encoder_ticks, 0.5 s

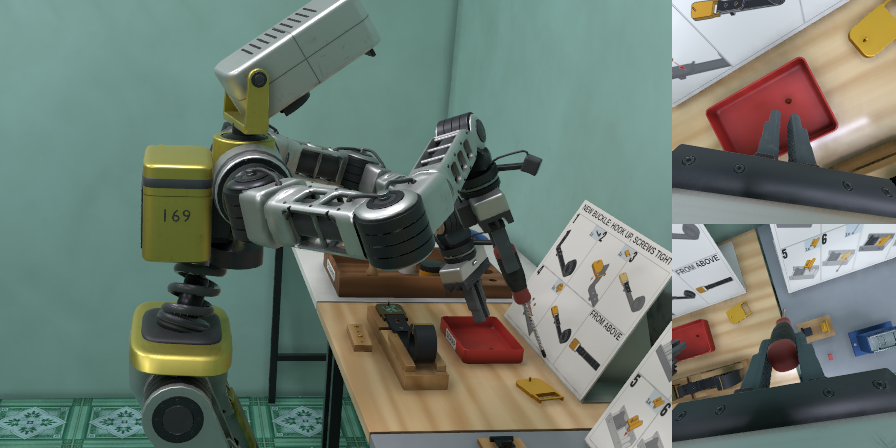R joints 105 63 -81 123 -96 93 -116, 431 -245 1095, 44 -3 -90, -8 -100 -1, 28. L joints 74 33 -87 100 -125 74 29, 514 96 880, 40 -7 -91, -62 -75 -21, 11. Torso joints 410. Base. Camera -74 -1634 1528, 16 95 -26, 99 -15 6
3239,2765,1124,3450,958,3105,729,28,2889,2422,1058,3183,626,2891,2374,11,410,0,0,2048

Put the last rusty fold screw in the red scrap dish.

3239,2765,1124,3451,957,3105,729,18,2965,2466,972,3253,733,2896,1802,11,410,0,0,2048
